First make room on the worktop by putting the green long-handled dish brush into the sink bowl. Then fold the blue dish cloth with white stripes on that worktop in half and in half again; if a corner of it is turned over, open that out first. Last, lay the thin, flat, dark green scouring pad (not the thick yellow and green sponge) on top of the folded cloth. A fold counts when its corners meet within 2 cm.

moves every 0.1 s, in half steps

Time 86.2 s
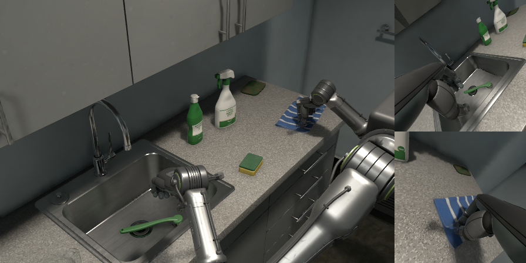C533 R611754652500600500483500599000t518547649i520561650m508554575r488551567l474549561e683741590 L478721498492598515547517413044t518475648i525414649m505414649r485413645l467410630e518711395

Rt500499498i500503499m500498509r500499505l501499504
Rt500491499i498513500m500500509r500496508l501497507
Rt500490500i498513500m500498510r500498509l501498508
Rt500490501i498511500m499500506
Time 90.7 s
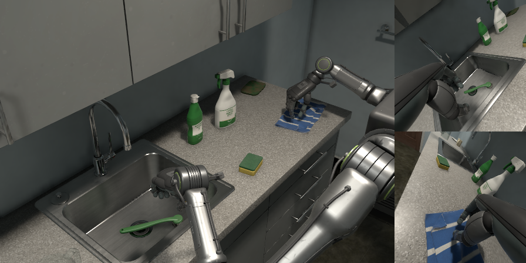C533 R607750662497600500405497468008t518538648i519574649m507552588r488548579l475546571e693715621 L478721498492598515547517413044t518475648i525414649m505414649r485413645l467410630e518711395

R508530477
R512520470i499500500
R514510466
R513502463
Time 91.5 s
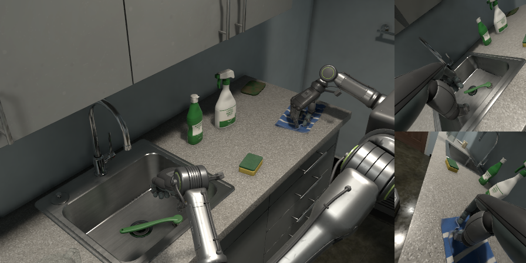C533 R611754651498600500406498466008t518538648i519574649m507552588r488548579l475546571e700720615 L478721498492598515547517413044t518475648i525414649m505414649r485413645l467410630e518711395

R516500463
R515498462
R515498462
R513498463
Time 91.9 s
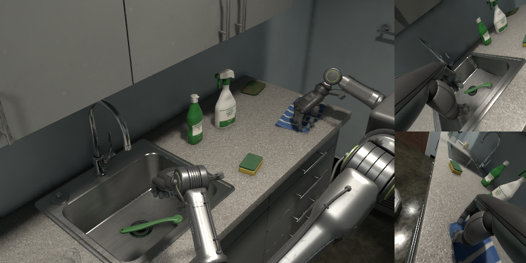C533 R613754645498600500406498466008t518538648i519574649m507552588r488548579l475546571e704722612 L478721498492598515547517413044t518475648i525414649m505414649r485413645l467410630e518711395

R515494464
R514488466
R512468476
R510450493
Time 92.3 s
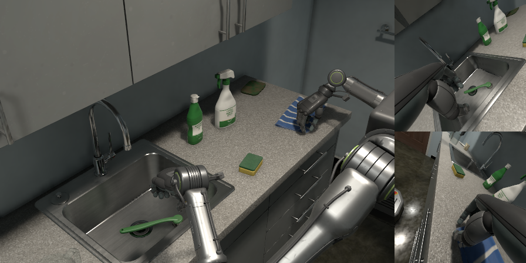C533 R615752639498600500406498466008t518538648i519574649m507552588r488548579l475546571e708722610 L478721498492598515547517413044t518475648i525414649m505414649r485413645l467410630e518711395

R505452532
R501466574500502500500
R498480606
R498486623
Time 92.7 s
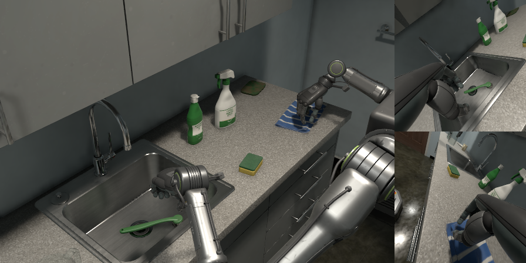C533 R616746649498600499406498467008t518538648i519574649m507552588r488548579l475546571e707715617 L478721498492598515547517413044t518475648i525414649m505414649r485413645l467410630e518711395

R498486629500502500500
R497486627
R498486617503502500500
R498490600503502500500
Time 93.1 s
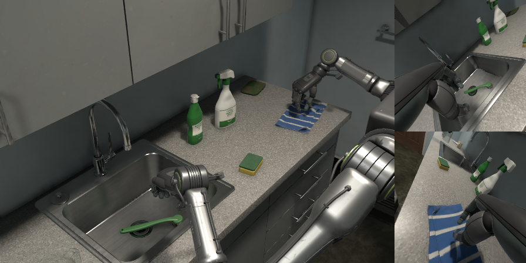C533 R615744672497600498406497467008t518538648i519574649m507552588r488548579l475546571e696707626 L478721498492598515547517413044t518475648i525414649m505414649r485413645l467410630e518711395

R498492574
R499494550503502500500
hold
hold
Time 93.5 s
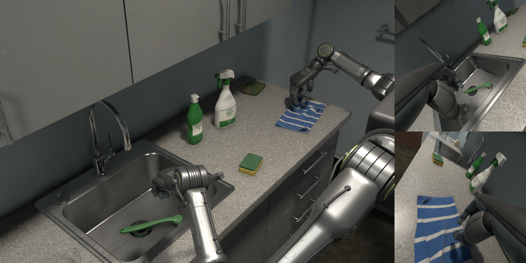C533 R615743683497600498405497468008t518538648i519574649m507552588r488548579l475546571e689702630 L478721498492598515547517413044t518475648i525414649m505414649r485413645l467410630e518711394

hold
R501498499
hold
R500500500
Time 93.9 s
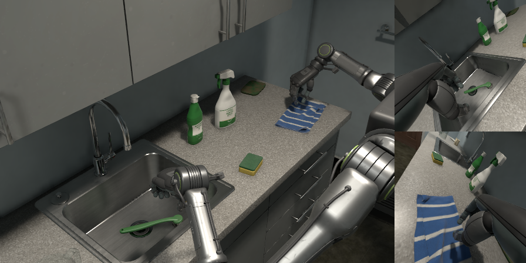C533 R615743683497600499405497468008t518538648i519574649m507552588r488548579l475546571e689702630 L478721498492598515547517413044t518475648i525414649m505414649r485413645l467410630e518711394

R497510509500494500500
R496522516500486500500
R493534521500480500500
R496542521500478500500
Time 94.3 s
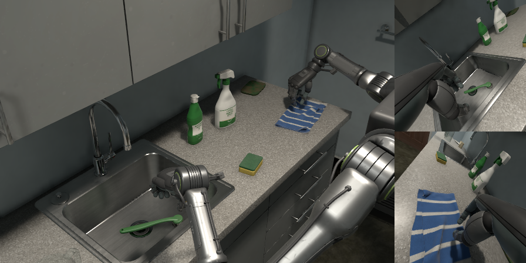C533 R614748686497600499408497461008t518538648i519574649m507552588r488548579l475546571e683700631 L478721498492598515547517413044t518475648i525414649m505414649r485413645l467410630e518711394

R504542510501484499500
R516538498
R528522485
R536510480
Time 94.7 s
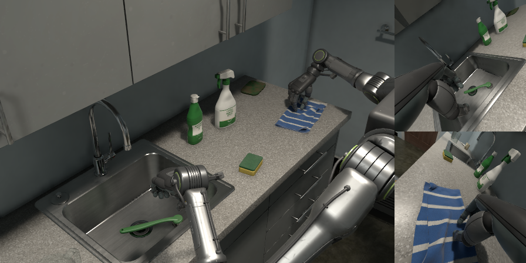C533 R615754687498600499410498456008t518538648i519574649m507552588r488548579l475546571e680701631 L478722498492599515547517413044t518475648i525414649m505414649r485413645l467410630e518711394

R539500477
R539498477
R539498477
R539500477
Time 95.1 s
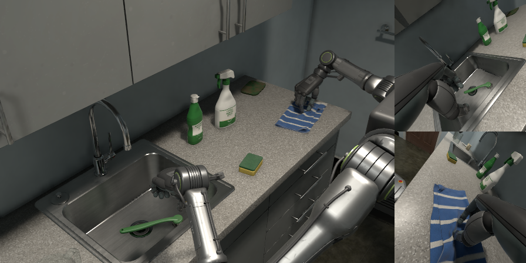C533 R622754683498600500410498456008t518538648i519574649m507552588r488548579l475546571e689704629 L478721498492598515547517413044t518475648i525414649m505414649r485413645l467410630e518711394

R541498478
R541498484
R541498495499502501500
R541498509499508501500
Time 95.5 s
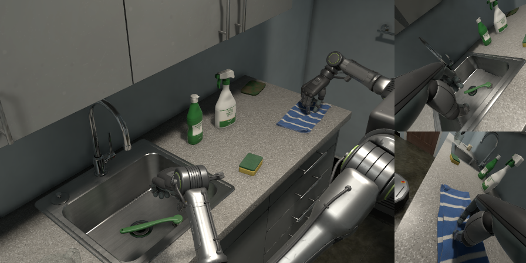C533 R629754680498600500410498456008t518538648i519574649m507552588r488548579l475546571e698705627 L478721498492598515547517413044t518475648i525414649m505414649r485413645l467410630e518711394

R537498522500510500500
R533498532500512500500
R530498538500512500500
R529498539500514500500
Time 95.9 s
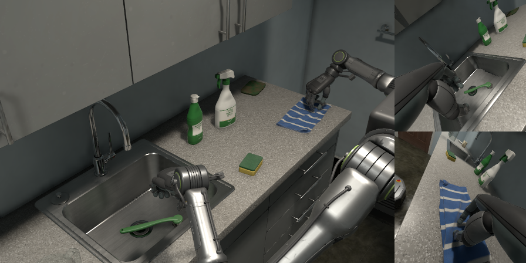C533 R636754687497600499407497463008t518538648i519574649m507552588r488548579l475546571e701702628 L478721498492598515547517413044t518475648i525414649m505414649r485413645l467410630e518711395

R528498538500512500500
R528496538500512500500
R526496539501512499500
R528496538501512499500
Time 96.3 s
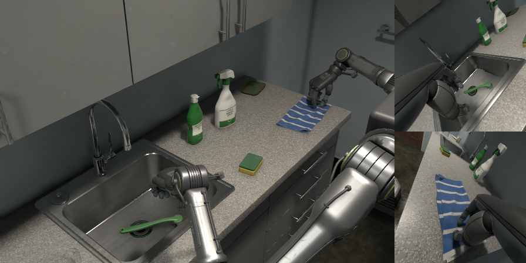C533 R641754694497600499404497471008t518538648i519574649m507552588r488548579l475546571e700698630 L478721498492598515547517413044t518475648i525414649m505414649r485413645l467410630e518711395

R528494538503512500500
R525486535501510501500
R517468525500502500500
R506448511501492499500
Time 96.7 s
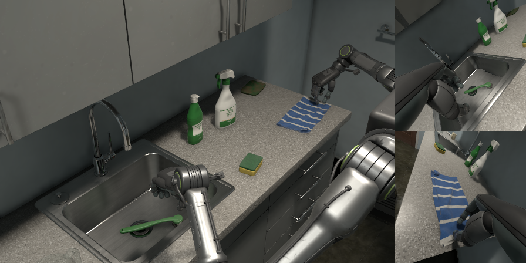C533 R644751700497600499403497474008t518538648i519574649m507552588r488548579l475546571e698694633 L479721498492598515547517413044t518475648i525414649m505414649r485413645l467410630e518711394

R487446490501478499500
R471458472501468499500
R454472456500462500500
R445480447500458500500
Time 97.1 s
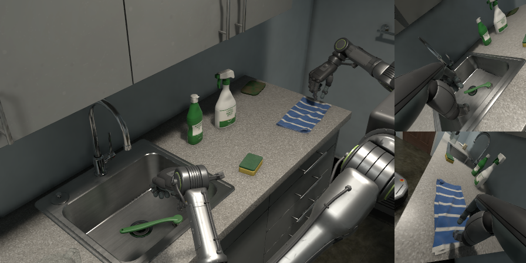C533 R640745696497600499409497459008t518538648i519574649m507552588r488548579l475546571e694692635 L478721498492598515547517413044t518475648i525414649m505414649r485413645l467410630e518711394

R441480443500456500500
R442480442500456500500
R448482447499460499500
R455484454499466499500
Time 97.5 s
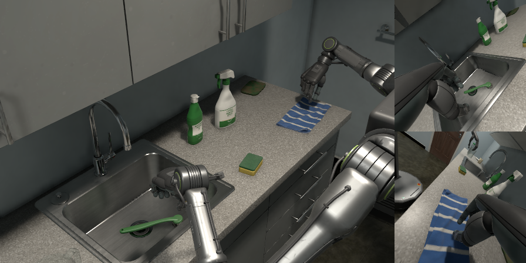C533 R629742686498600499424498435008t518538648i519574649m507552588r488548579l475546571e687694634 L478721498492599515547517413044t518475648i525414649m505414649r485413645l467410630e518711395

R468488467499476499500
R478492476499484501500
R490494487499492501500
hold
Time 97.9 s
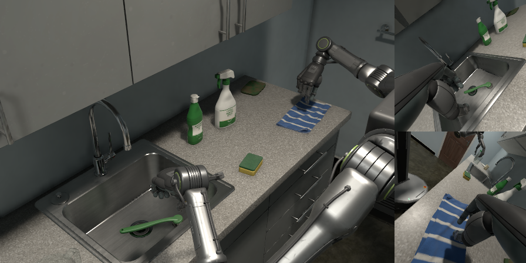C533 R625740682498600499431497428008t518538648i519574649m507552588r488548579l475546571e682695634 L478721498492598515547517413044t518475648i525414649m505414649r485413645l467410630e518711394

hold
hold
R501506490503496503500t500497500i499503500
R501516484507490504500t500494500i499506500
R502530474511484508500t500490500i499509500
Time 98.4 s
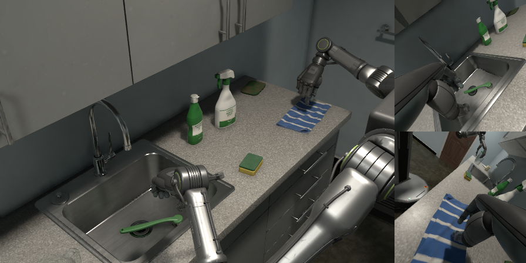C533 R625742681497600500433498426011t518535648i518576649m507552588r488548579l475546571e683696634 L478721498492599515547517413044t518475648i525414649m505414649r485413645l467410630e518711394

R501536470513480510500t500489500i500511500
R502540472513482510500t500489500i500512500
R501538479509486508500t500491500i500509500
R501536487506492506500
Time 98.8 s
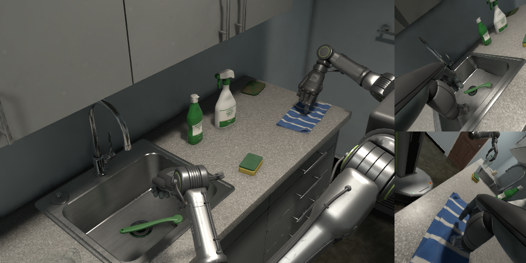C533 R625749677491599507441500419031t518522648i518590649m507552588r488548579l475546571e687702630 L478721498492598515547517413044t518475648i525414649m505414649r485413645l467410630e518711394

R501536493
R501534496
R503528497
R503518497
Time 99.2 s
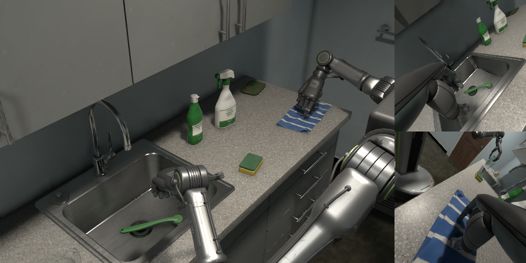C533 R625755677490599508442500418034t518520648i518591649m507552588r488548579l475546571e687705628 L478721498492599515547517413044t518475648i525414649m505414649r485413645l467410630e518711394

hold
hold
hold
Rt501503499
Rt500507500i500496500
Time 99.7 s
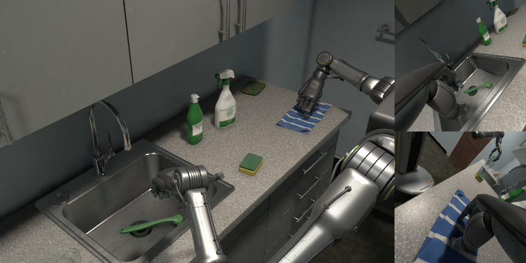C533 R625755677489599507443500418034t518520648i518591649m507552588r488548579l475546571e687705628 L478721498492598515547517413044t518475648i525414649m505414649r485413645l467410630e518711395

Ri500495500
hold
Rt500505500i500495500
Rt500505500i500495500
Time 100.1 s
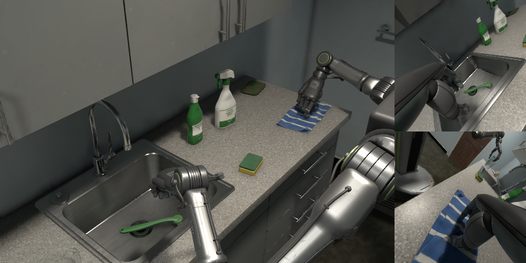C533 R625755677489599507443500418028t517525648i518589649m507552588r488548579l475546571e687705628 L478721498492598515547517413044t518475648i525414649m505414649r485413645l467410630e518711395

Rt500506500i500495500
Rt500506500i500494500
Rt501506500i500494500
Rt501506500i500494500
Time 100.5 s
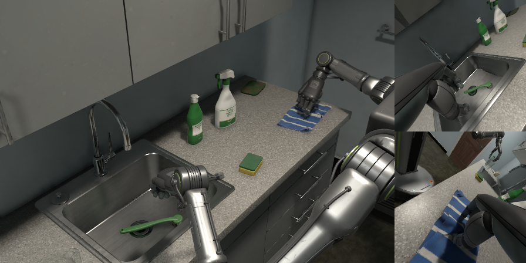C533 R625755677489599508443500418020t517531649i517585649m507552588r488548579l475546571e687705628 L478721498492598515547517413044t518475648i525414649m505414649r485413645l467410630e518711395

Rt501506500i500493500
Rt501506499
Rt501507499i501493499
Rt500506499i501492499
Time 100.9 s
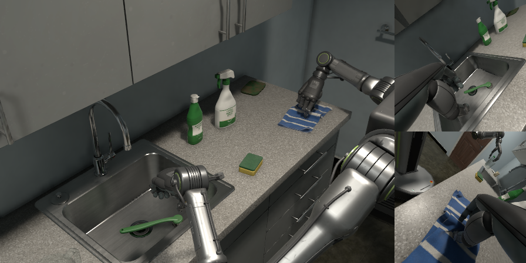C533 R624755677489599507443500418012t518537648i517581650m507552588r488548579l475546571e687705628 L478721498492598515547517413044t518475648i525414649m505414649r485413645l467410630e518711395

hold
Rt500503500i500495500
Rt500503500i500496500
Rt500503500i500496500
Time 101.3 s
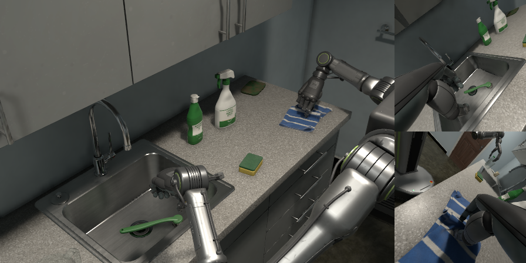C533 R624755677489599507443500418005t518541648i518576649m507552588r488548579l475546571e687705628 L478721498492598515547517413044t518475648i525414649m505414649r485413645l467410630e518711395

Rt500504500i501495500
Rt500504500i501495500
Rt500504500i501495500
Rt500504500i500495500
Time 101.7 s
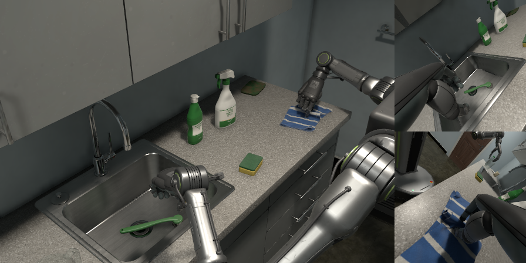C533 R624755677489599507443500418000t518546648i519571649m507552588r488548579l475546571e687705628 L478721498492598515547517413044t518475648i525414649m505414649r485413645l467410630e518711395

Rt500504500i500494500
Rt500504500i501494500
Rt500504500i501493500
Rt500505500i500498499
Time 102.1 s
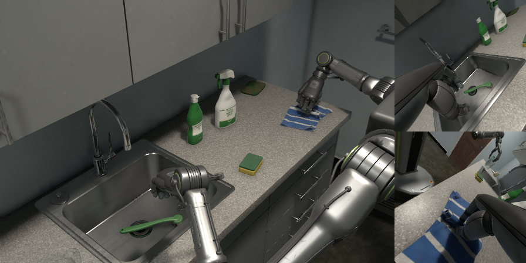C533 R624755676489599507443500418000t518548649i519568650m507552588r488548579l475546571e687705628 L478721498492598515547517413044t518475648i525414649m505414649r485413645l467410630e518711395

Rt500506499i501495498
Rt501510497i502489497m500500499r500500499l500500499
Rt502515495i503484495m501500496r500500496l500500497
Rt502519493i503481493l501500497
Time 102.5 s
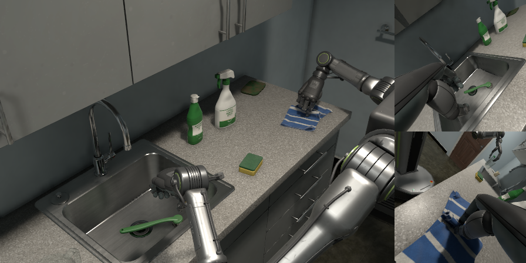C533 R624755677489599508443500418000t518548649i519566651m507552587r488548578l475546570e687705628 L478721498492598515547517413044t518475648i525414649m505414649r485413645l467410630e518711395

Rm500500496r500500496l501501497
Ri503481494m500500496r500500497l501501497
Rm500500496r500500497l501501497
Rm500500496r500500497l500501497
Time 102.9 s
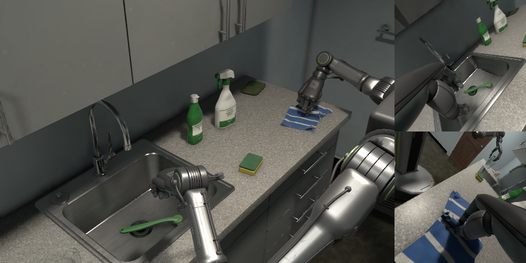C533 R624755677490599508443501418000t518547649i519565650m508552581r488548573l475547566e687705628 L478721498492598515547517413044t518475648i525414649m505414649r485413645l467410630e518711395

Rm500500496r500501497l500501497
Rr500501497
Rm500500497r500501497l500501497
R503496500499500499500m500501497r499501497
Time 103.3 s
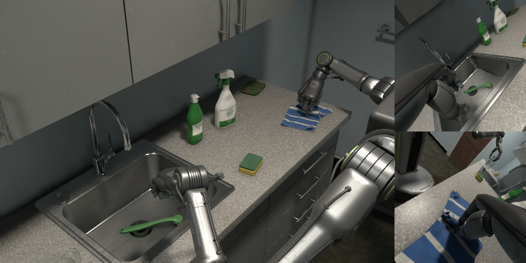C533 R624755677489599508443500418000t518548649i519565650m508552577r489549569l475549562e687705628 L478721498492598515547517413044t518475648i525414649m505414649r485413645l467410630e518711395

R503480500497500500500
R501460501496500501500r499502499l500501499
R500440503496500504500r500502499
R499432501496500504500t501516495i502485495
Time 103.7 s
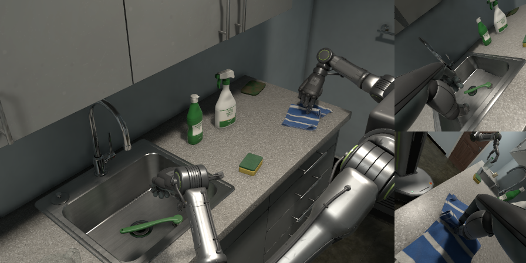C533 R624750677489599506443498418000t518547649i519565651m508553575r488550567l474550561e687702630 L478721498492599515547517413044t518475648i525414649m505414649r485413645l467410630e518711395

R499428501496500504500t501512497i502489497
R499430501494500503500m500500501r500500501l501499501
R499432501494500503500m500500502
R499432501493500504500l501499502
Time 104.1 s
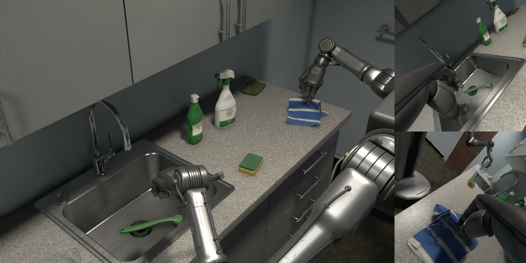C533 R624738678487599503443494418000t518548649i520566651m507553576r488551568l474549561e688697633 L478721498492598515547517413044t518475648i525414649m505414649r485413645l467410630e518711394

R500430503493500504500r500500501
R499432501
R499432501496500504500m500499501
R499442501496500504500
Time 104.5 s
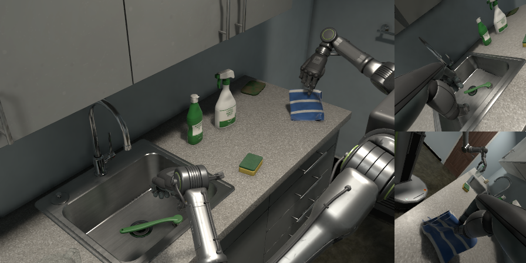C533 R623726678484599500443491419000t518548649i520566651m507553577r488551569l475549562e688691636 L478721498492598515547517413044t518475648i525414649m505414649r485413645l467410630e518711394

R500454500
R500472500
R501486499497500500500
hold
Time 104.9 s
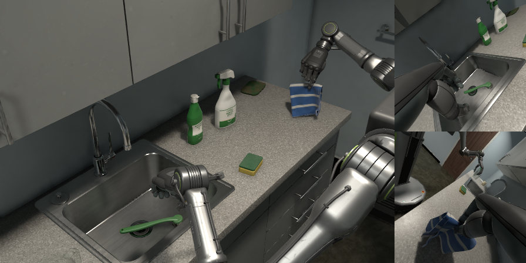C533 R623720679483599498443488419000t518548649i520566651m508552578r488551569l475549562e687688637 L478721498492598515547517413044t518475648i525414649m505414649r485413645l467410630e518711394

hold
hold
hold
hold
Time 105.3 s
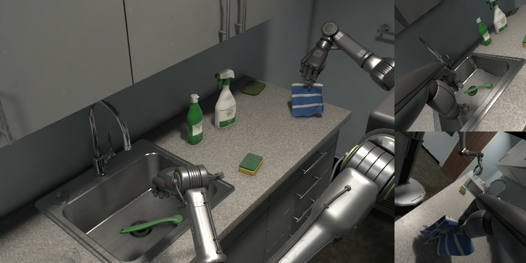C533 R623720679483598497443488419000t518548649i520566651m508552578r488551569l475549562e687688637 L478721498492598515547517413044t518475648i525414649m505414649r485413645l467410630e518711394

hold
R500500494
R490506482503500500500
R478516468
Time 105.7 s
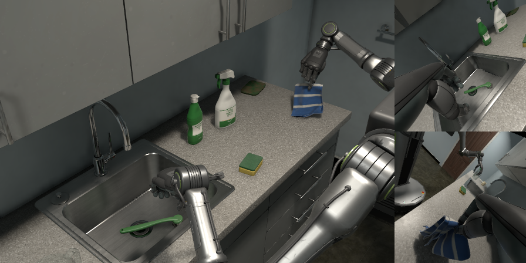C533 R622720678483599497443488419000t518548649i520566651m508552578r488551569l475549562e687689637 L478721498492598515547517413044t518475648i525414649m505414649r485413645l467410630e518711394

R465528453504500499500
R458536443503500497500
R454540436504500496500
R454544436506500497500
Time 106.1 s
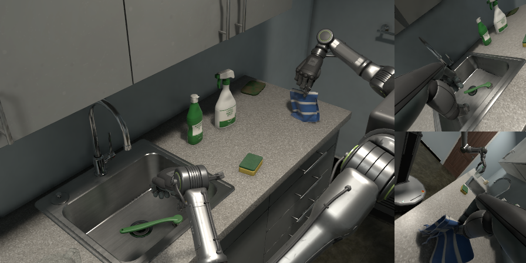C533 R616727669485599500443491418000t518548649i520566651m508552578r488551569l475549562e687697633 L478721498492599515547517413044t518475648i525414649m505414649r485413645l467410630e518711394

R455548437506500497500
R457550441506500497500t500512496i501487496
R458552443507500496500i501488496
R458552443507500496500
